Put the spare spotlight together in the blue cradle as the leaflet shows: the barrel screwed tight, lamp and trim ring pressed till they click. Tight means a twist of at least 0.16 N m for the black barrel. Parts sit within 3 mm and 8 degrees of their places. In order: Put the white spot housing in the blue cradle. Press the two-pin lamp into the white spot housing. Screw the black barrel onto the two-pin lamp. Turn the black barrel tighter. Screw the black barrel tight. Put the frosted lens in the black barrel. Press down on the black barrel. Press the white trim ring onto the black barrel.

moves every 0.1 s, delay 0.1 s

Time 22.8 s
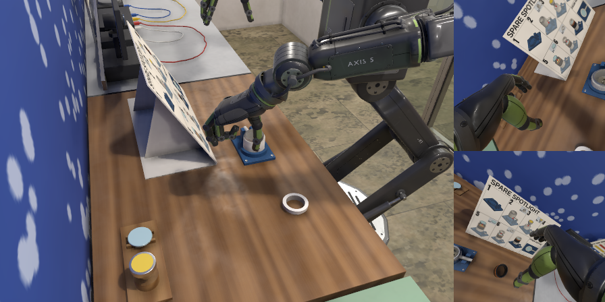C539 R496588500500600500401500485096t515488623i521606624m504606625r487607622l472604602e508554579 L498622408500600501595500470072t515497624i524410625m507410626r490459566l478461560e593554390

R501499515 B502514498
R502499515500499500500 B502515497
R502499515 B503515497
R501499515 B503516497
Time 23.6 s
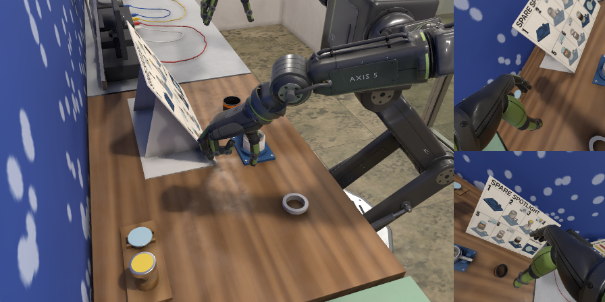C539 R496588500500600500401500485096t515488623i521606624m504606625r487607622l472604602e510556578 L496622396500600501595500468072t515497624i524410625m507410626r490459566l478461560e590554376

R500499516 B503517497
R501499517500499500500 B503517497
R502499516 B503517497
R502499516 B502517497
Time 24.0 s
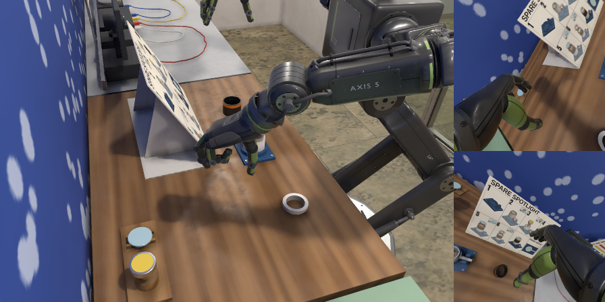C539 R496588500500600500401500485096t515488623i521606624m504606625r487607622l472604602e512558578 L495622389500600501594500467072t515497624i524410625m507410626r490459566l478461560e589554369

R502499516 B502517497
R502499516500499500500 B503516497
R502499516 B503516497
R501499516 B503516497
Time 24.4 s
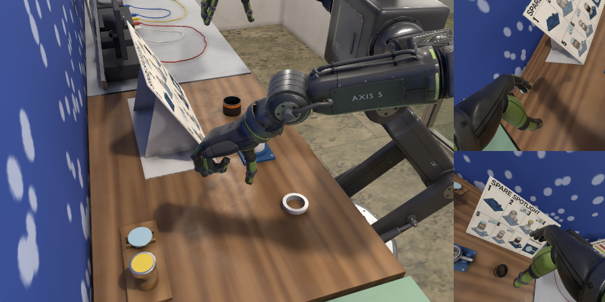C539 R496588500500600500401500485096t515488623i521606624m504606625r487607622l472604602e515560578 L493622383500600501594500466072t515497624i524410625m507410626r490459566l478461560e587554361

R501499515 B502516497
R502499514500499500500 B502515498
R502499514 B502515498
R502499514 B503514498
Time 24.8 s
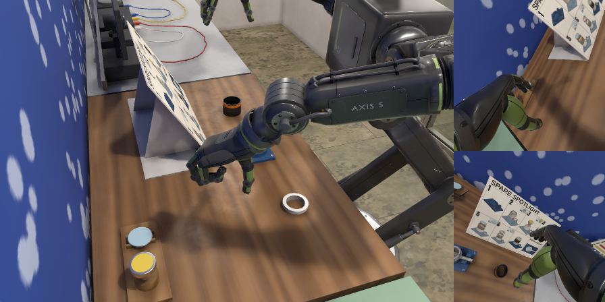C539 R496588500500600500401500485096t515488623i521606624m504606625r487607622l472604602e518562578 L492622377500600501594500466072t515497624i524410625m507410626r490459566l478461560e586554355

R501500513 B502514497
R501500513500499500500 B502513497
R502499512 B502512498
R502498512 B502512498
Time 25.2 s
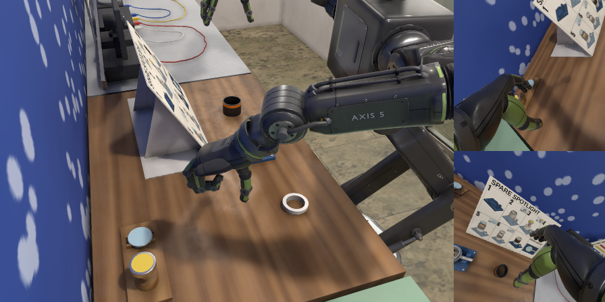C539 R496588500500600500401500485096t515488623i521606624m504606625r487607622l472604602e521563577 L491622373500600501594500465072t515497624i524410625m507410626r490459566l478461560e584554349

R501499511 B502511498
R501499509 B502510498
R501499509 B501509499
R501499510 B501509499
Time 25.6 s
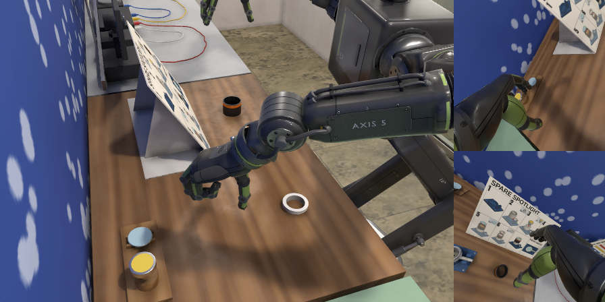C539 R496588500500600500401500485096t515488623i521606624m504606625r487607622l472604602e524565576 L490622368500600501594500465072t515497624i524410625m507410626r490459566l478461560e583554344

R502499508500499500500 B501508499
R502499507 B501506498
R501500506 B501505499
R501500506 B501505499
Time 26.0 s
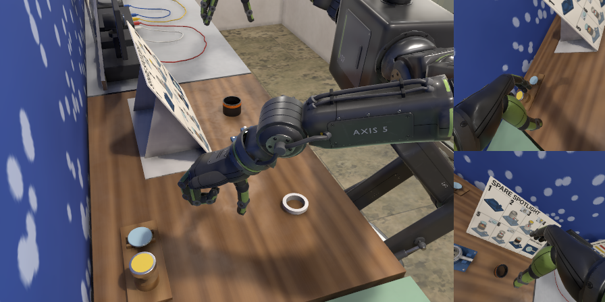C539 R496588500500600500401500485096t515488623i521606624m504606625r487607622l472604602e526566576 L490622366500600501593500464072t515497624i524410625m507410626r490459566l478461560e583554342

R501499504 B501504499
R502499503
B500501500
R501499503
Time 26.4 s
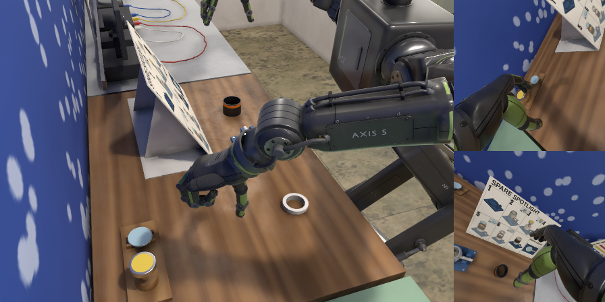C539 R496588500500600500401500485096t515488623i521606624m504606625r487607622l472604602e526566576 L489622365500600501593500464072t515497624i524410625m507410626r490459566l478461560e582554340

hold
hold
hold
L494500498
L485500496500501500500
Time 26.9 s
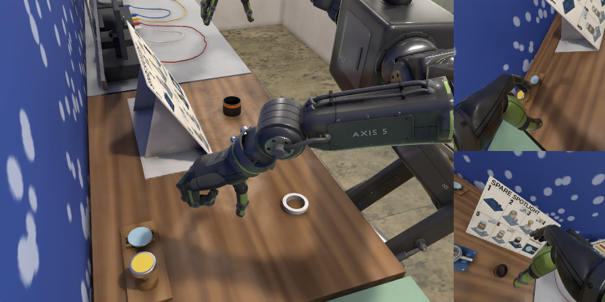C539 R496588500500600500401500485096t515488623i521606624m504606625r487607622l472604602e526566576 L489622365500600500593500464072t515497624i524410625m507410626r490459566l478461560e581554340

L476502493500502500500
L471504490500503500500
L470506490
L472507491500502501500
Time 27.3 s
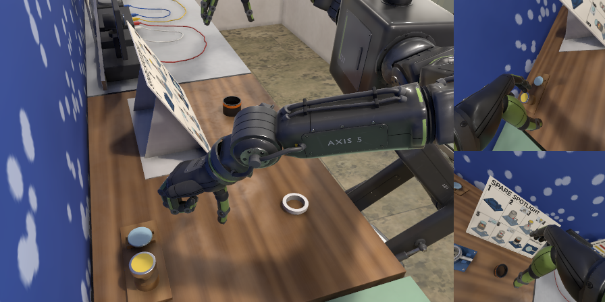C539 R496588500500600500401500485096t515488623i521606624m504606625r487607622l472604602e526566576 L478624361501600501592499461072t515497624i524410625m507410626r490459566l478461560e570556342

L475508492500502501500
L477509493500502501500
L478511493500502501500
L479513493499502501500
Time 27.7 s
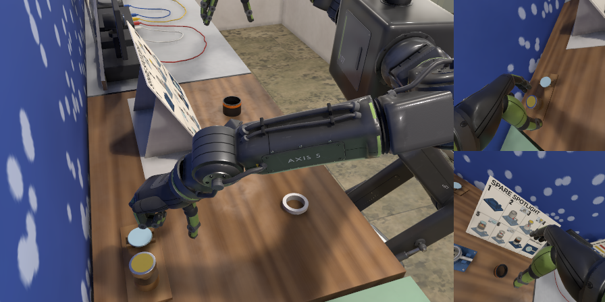C539 R496588500500600500401500485096t515488623i521606624m504606625r487607622l472604602e526566576 L465629357501600501591500458072t515497624i524410625m507410626r490459566l478461560e558561344

L481515494
L482517495500501501500
L486518496
L490518497500501500500
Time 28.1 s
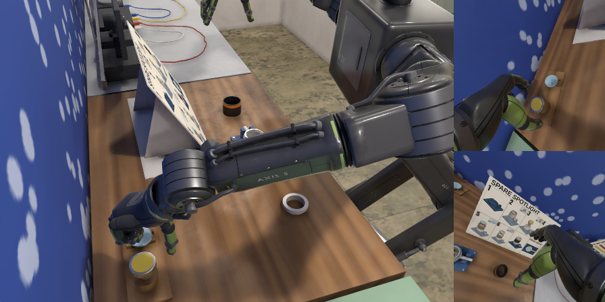C539 R496588500500600500401500485096t515488623i521606624m504606625r487607622l472604602e526566576 L457637354501600501590500456072t515497624i524410625m507410626r490459566l478461560e549567346

L493513499
L495508500
L498503500
hold
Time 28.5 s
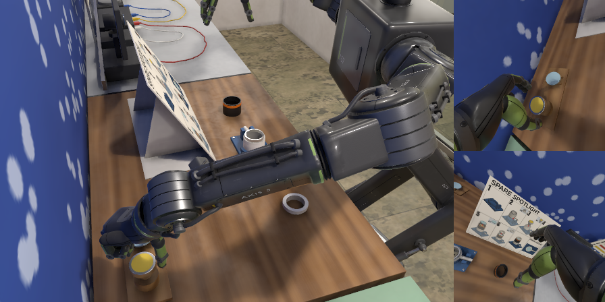C539 R496588500500600500401500485096t515488623i521606624m504606625r487607622l472604602e526566576 L455642354501600501590500456072t515497624i524410625m507410626r490459566l478461560e546570348

hold
L501501501t500499500
L501505501e498500502
L501509501t500494500i500502500m500503499l501500499e494499504
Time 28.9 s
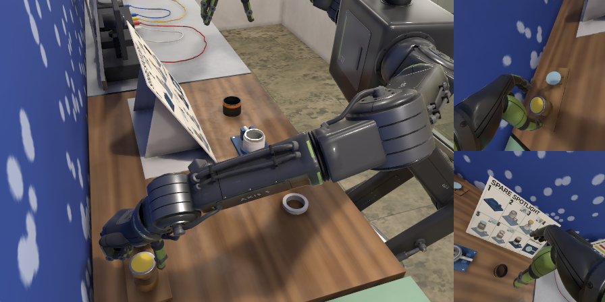C539 R496588500500600500401500485096t515488623i521606624m504606625r487607622l472604602e526566576 L455644354501600501590500456071t515496624i524410625m507410626r490459566l478461560e546570348

L500510501t500497500i500504500m500503500l501500500e493499505
L500509501t500494500i500503500m500503500l500500499e494497506
L501508501t500499500i500502500l500500501e493498505
L501505501t500496500i500501500m500502500l500500499e495499504
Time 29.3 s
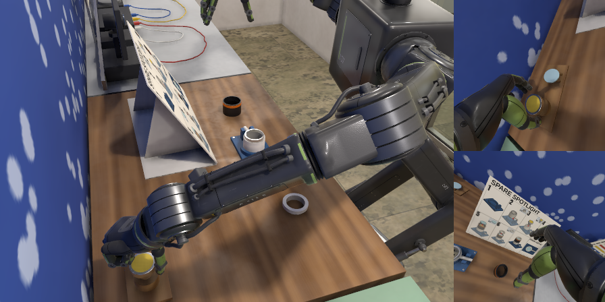C539 R496588500500600500401500485096t515488623i521606624m504606625r487607622l472604602e526566576 L454648354501600501590500456063t515491624i524413625m507413625r490459566l479461559e543569350

L501504501t500501500m500501500l500500501e497500503
Le498500502
hold
hold
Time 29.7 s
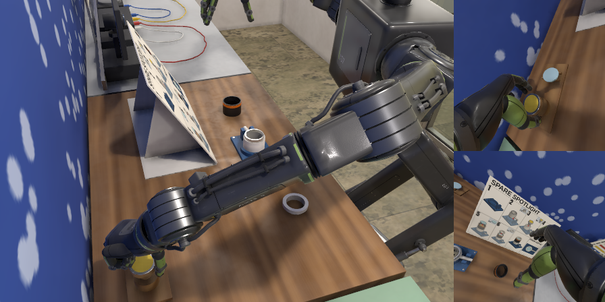C539 R496588500500600500401500485096t515488623i521606624m504606625r487607622l472604602e526566576 L455649354501600501590500456063t515492624i524414625m507414625r490459566l478461560e542569351

Lt500494500i500506500m500506500l500500499
Lt500488500i500512500m500512500
Li500512500m500512500
Lt500490500i500511500m500507500
Lt500497499i500501499m500501499
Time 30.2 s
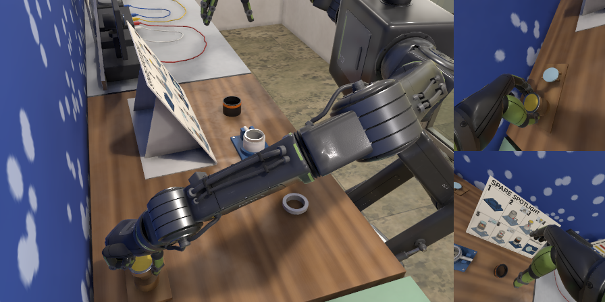C539 R496588500500600500401500485096t515488623i521606624m504606625r487607622l472604602e526566576 L455649354501600501590500456044t515483625i524425626m507425626r490459566l478461559e542569351

Lt501488498i499503499m500504498r500500497l501499498
Lt502481496i499507498m499507497
Lr500500497l501499497
Lt501480496i499511499m500510498r500500497
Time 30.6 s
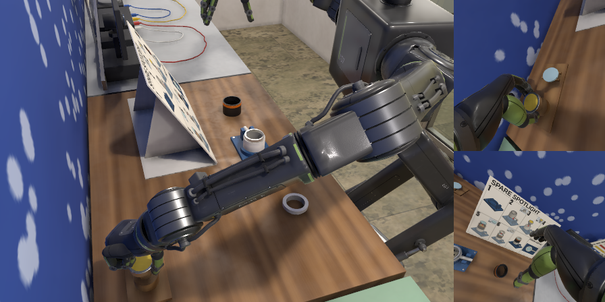C539 R496588500500600500401500485096t515488623i521606624m504606625r487607622l472604602e526566576 L455649354501600501590500456042t516481624i524424625m506425625r490459563l479460557e542569351

Ll500500498
Lm500510498r500500497l500500498
Lr500500497l500500498
hold
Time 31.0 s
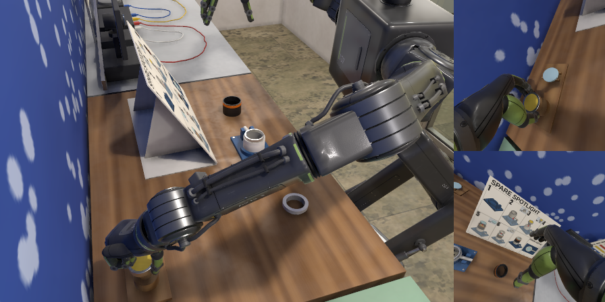C539 R496588500500600500401500485096t515488623i521606624m504606625r487607622l472604602e526566576 L455649354501600501590500456041t516482624i524425626m506425625r490459559l479460554e542569351

L501498500i499510498r500499497l500499498
L501496500
L501493501
L502489501r499499498l500499498
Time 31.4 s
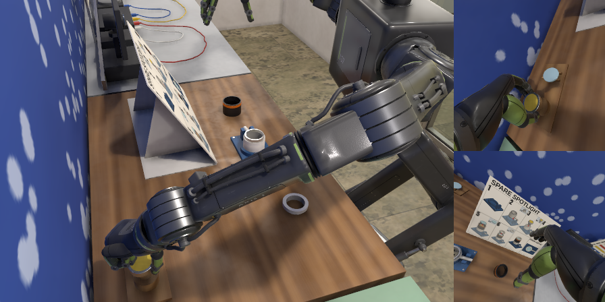C539 R496588500500600500401500485096t515488623i521606624m504606625r487607622l472604602e526566576 L455648354501600501590500456041t516482624i524425625m506426625r490459557l478459552e542568351

L502485500e505498497
L501484501
L501485501
L501485502
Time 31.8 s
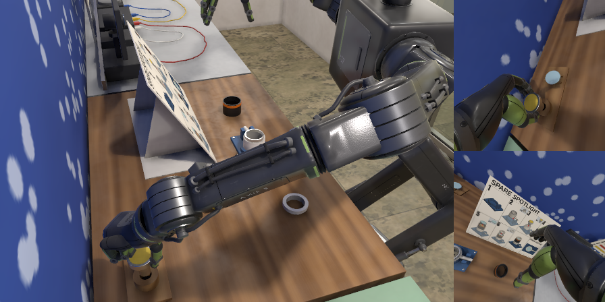C539 R496588500500600500401500485096t515488623i521606624m504606625r487607622l472604602e526566576 L455642354501600501590500456041t516482624i524425625m506426625r490458556l478458551e544567350

L502486502e504497498
L503486503
L503486503
L503487503
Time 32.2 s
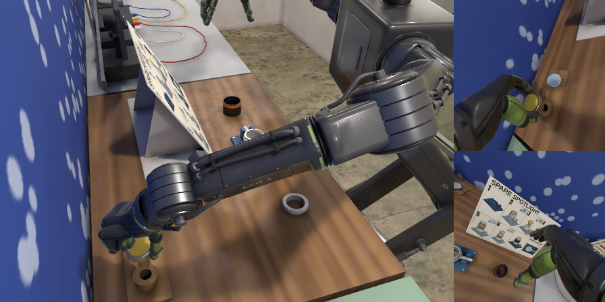C539 R496588500500600500401500485096t515488623i521606624m504606625r487607622l472604602e526566576 L455637355500600501590500456041t515482624i524425625m506426625r490458556l478458551e546564349

L503490502
L502492502
L502494502
hold
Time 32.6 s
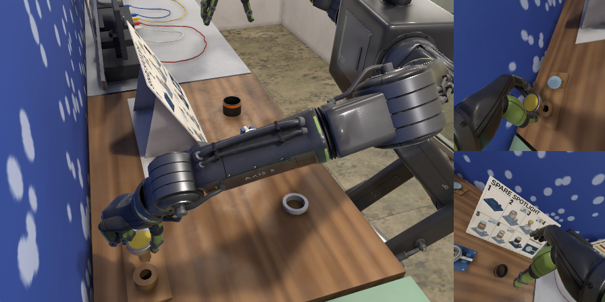C539 R496588500500600500401500485096t515488623i521606624m504606625r487607622l472604602e526566576 L456634355501600501590500456041t515482624i524425625m506426625r490458556l478458551e547563349

hold
hold
L506497507500502500500
L513496515500503500500
L519494522500504501500
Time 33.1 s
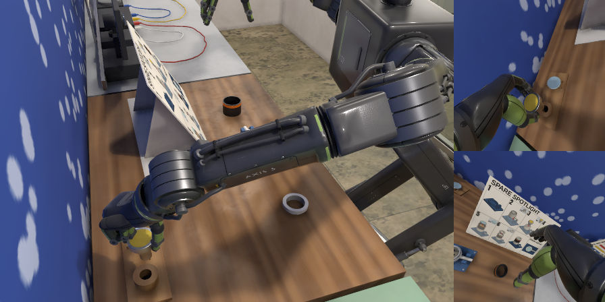C539 R496588500500600500401500485096t515488623i521606624m504606625r487607622l472604602e526566576 L458633358501600501588500453041t515482624i524425625m506426625r490458556l478458551e550561348

L523494527500505500500
L525493530500506500500
L524493531500506500500
L523493532500506500500
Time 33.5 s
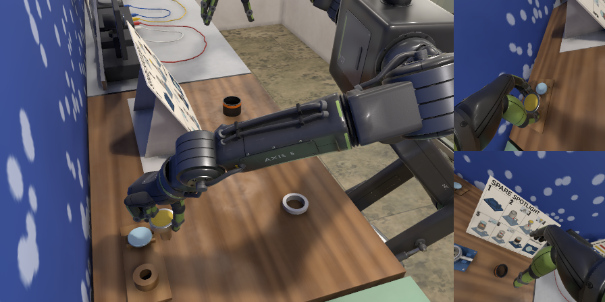C539 R496588500500600500401500485096t515488623i521606624m504606625r487607622l472604602e526566576 L467631368500600500585500447041t515482624i524425625m506426625r490458556l478458551e557556346

L523493533500507500500t500480496r500499500
L522494532500507500500e508487503
L521494531500506499500
L521495532500506499500
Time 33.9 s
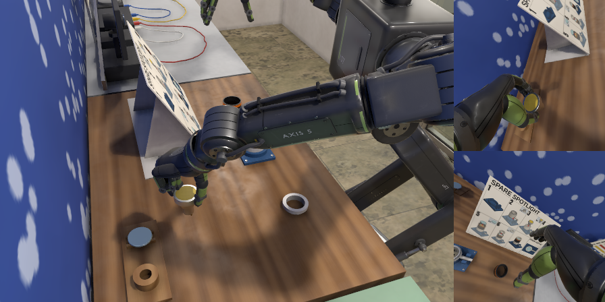C539 R496588500500600500401500485096t515488623i521606624m504606625r487607622l472604602e526566576 L478629384500600500579500438041t515482624i524425625m506425625r490457556l478458551e561550347

L521496534500507500500
L520497534500507500500
L520498533501507500500
L519499533501507500500e497488509
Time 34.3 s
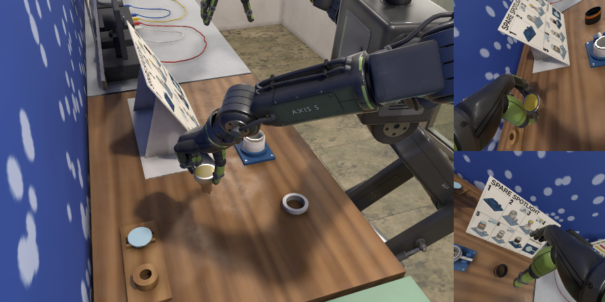C539 R496588500500600500401500485096t515488623i521606624m504606625r487607622l472604602e526566576 L486628398500600500572500431041t515482624i524425625m506425625r490457556l478458551e562546350

L518499534500507500500e494489510
L519499535500507500500e494494507
L520499535500507500500
L520500534500507500500
